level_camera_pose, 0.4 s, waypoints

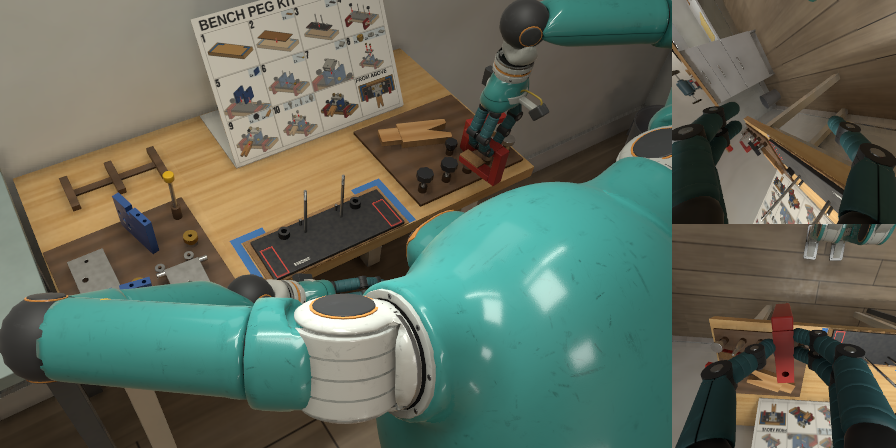R 296 748 849, 1 100 1, -78 1 -62, 16, tips 0 -17 145, 12 16 146, -12 16 147. L 60 910 620, 69 60 41, -69 71 12, 98, tips 0 59 146, 12 -57 147, -12 -56 147. Base. Camera 934, 2 75 66, 100 -3 0
R574687462501600501422501438016t500500500i500500500m500500500 L515728405569560541431571512098t500500500i500500500m500500500 B500500500

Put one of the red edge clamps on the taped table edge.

R560701447500600500421500438001t500520491i500484494m500483493 L516733410562522576472596496100t500500499i500498499m500498499 B501500500
